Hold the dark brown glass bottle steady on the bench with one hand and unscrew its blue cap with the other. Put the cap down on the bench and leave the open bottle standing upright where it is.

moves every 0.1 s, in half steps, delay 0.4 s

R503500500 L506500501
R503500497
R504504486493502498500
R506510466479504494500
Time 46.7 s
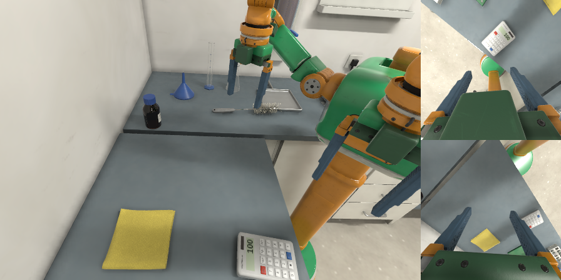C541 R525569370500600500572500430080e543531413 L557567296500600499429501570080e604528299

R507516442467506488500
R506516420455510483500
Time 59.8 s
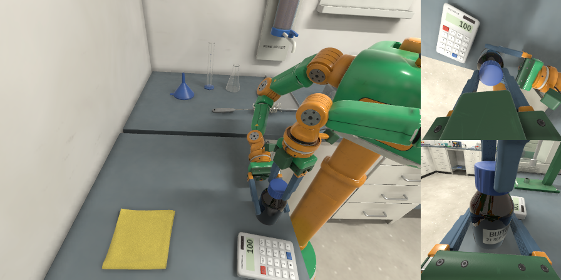C541 R549628321509529405400501491070e559585418 L549608327500600500441500581046e593538302

L506500501502378499500
L506500501502378499500
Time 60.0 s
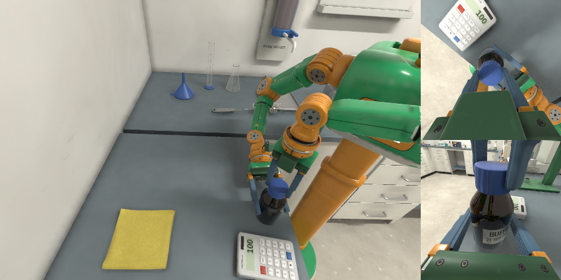C541 R549628321509530405400501491070e559585418 L549608327499600500412500548046e593536302

L506500501502380499500e498504501
L507500502502380499500
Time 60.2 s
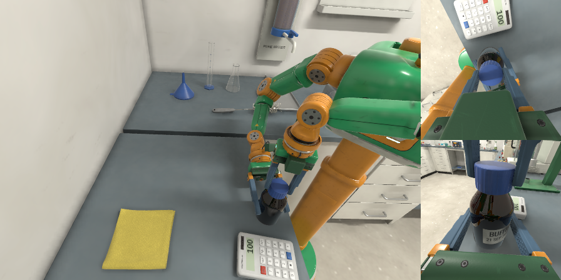C541 R549628321509529405400501491070e559585419 L549608326499600500400499506046e593535303

L507500502503380497500
L507500502503380497500e497510500
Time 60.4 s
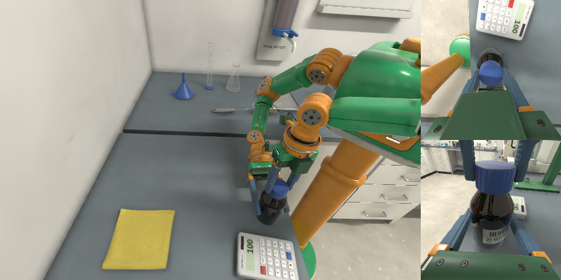C541 R549628321509530405400501491070e559585419 L549608326499600499407499462046e594534303

L505500503503380497500
L505500503504382499500e499506498
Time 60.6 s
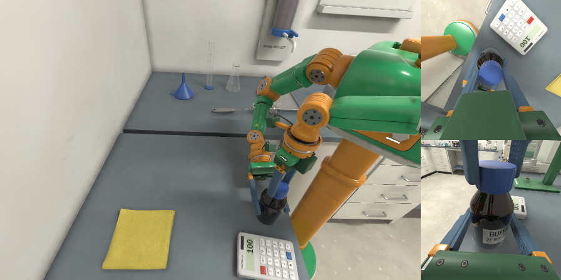C541 R549628321509529405400501491070e559585419 L549608326499600499432498426046e594534303

L505500503503380500500
L505500503503380500500e500502500
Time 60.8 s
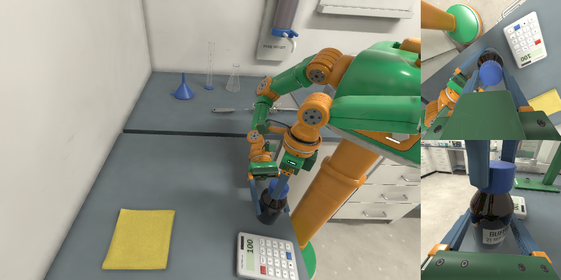C541 R549628321509530405400501491070e559585419 L549608326499600499460499408046e594534304

L505500503503380500500e497510497
L505500503503380500500
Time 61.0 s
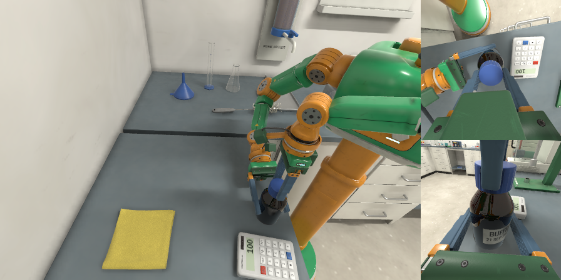C541 R549628321509530405400501491070e559585419 L549608326499600499503499400046e593535304

L504500502504380502500e497506497
L503500503504380502500
